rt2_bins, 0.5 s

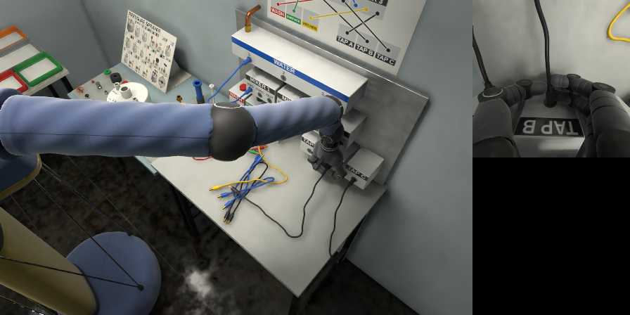R 938 -586 876, 14 1 -99, -8 100 0, 6, tips 0 -18 158, 15 7 160, -15 15 160. Base. Camera 255 -969 1961, 35 49 -80, 76 -64 -6

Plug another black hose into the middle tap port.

0 130 129 129 128 128 128 255 128 128 128 128 128 128 128 128 128 128 128 128
